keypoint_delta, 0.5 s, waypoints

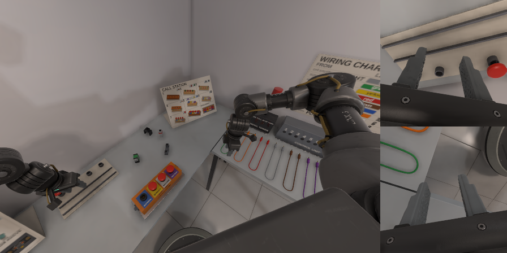R 207 586 401, 0 100 1, -5 1 -100, 40. L -505 598 212, -7 98 20, -93 1 -37, 47. Base. Camera 1458, 0 71 70, 100 0 0

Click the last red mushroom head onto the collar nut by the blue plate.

L384506500499500466469500511 B500500500
